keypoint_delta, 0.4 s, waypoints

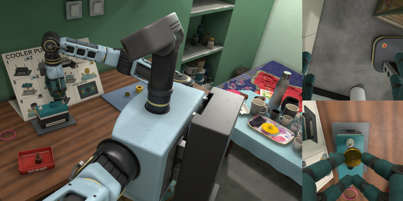R -327 650 994, 1 100 0, 60 -1 -80, 18, tips 19 -17 131, 19 18 131, -19 5 130, -19 -6 130. L -400 590 313, 0 100 0, 44 0 90, 112, tips 19 66 131, 19 -66 131, -19 -66 131, -19 66 131. Base. Camera 811, 6 55 84, 99 -11 0

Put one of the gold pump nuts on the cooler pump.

R428511451507500489489500513t500510497i500484494m500487493r500514493 L500500499500500501500501501 B500500500
